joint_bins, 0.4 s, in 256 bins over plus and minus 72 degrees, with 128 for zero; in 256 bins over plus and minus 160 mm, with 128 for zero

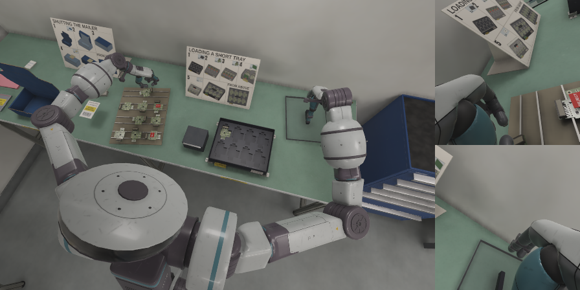R joints 81 63 -36 95 63 -78 21, 788 -484 237, 0 0 -100, 100 0 0, 119, tips 21 -14 152, 30 130 154, 6 130 155. L joints 105 56 -88 66 117 -57 -55, 843 446 61, -1 0 -100, -59 81 1, 6, tips 24 -39 133, 26 -77 135, 9 -54 93. Torso joints 453. Base. Camera 103 -201 1112, 39 11 -91, 25 -97 -1

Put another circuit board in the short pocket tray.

128 128 128 128 128 128 128 255 128 128 128 128 128 128 128 128 128 125 127 129 127 128 130 126 15 128 128 128 128 128 128 128 128 128 128 128 128 128
